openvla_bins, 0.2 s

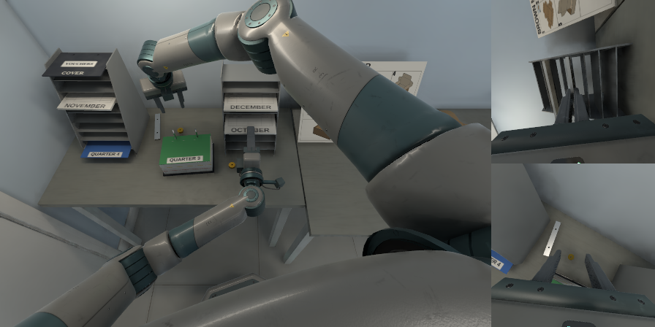R -272 -212 832, -14 23 96, 93 -31 21, 61. L 17 -109 765, 0 -83 56, 0 56 83, 6. Base. Camera 715, 0 -56 -83

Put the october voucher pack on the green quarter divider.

128 128 128 128 128 128 121 128 152 112 128 128 128 1 128 128 128
